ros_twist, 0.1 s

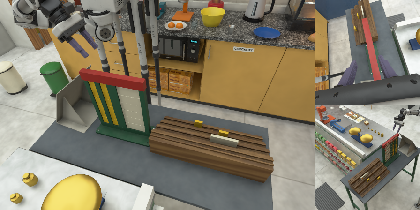R 614 184 450, 1 56 -83, 100 -1 0, 55. Base. Camera 1144 651 803, -65 -26 -71, -32 95 -6

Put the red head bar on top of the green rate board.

finished: true
